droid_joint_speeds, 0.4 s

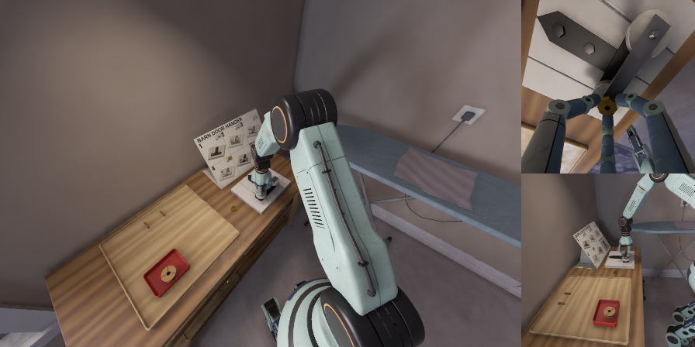R joints 4 42 97 1 33 150, 506 -40 83, 0 0 -100, -90 -43 0, 26, tips 0 -21 147, 18 11 147, -19 10 147. Torso joints 282. Base. Camera 43 178 790, 60 -27 -75, -42 -91 0

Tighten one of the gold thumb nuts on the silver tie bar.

[0.00, 0.00, 0.00, 0.00, 0.00, 0.00, 0.71, 0.000, -0.017, 0.001, 0.016, 0.011, 0.001, -0.017, 0.012, 0.000, 0.000, 0.000, 0.000, 0.000]
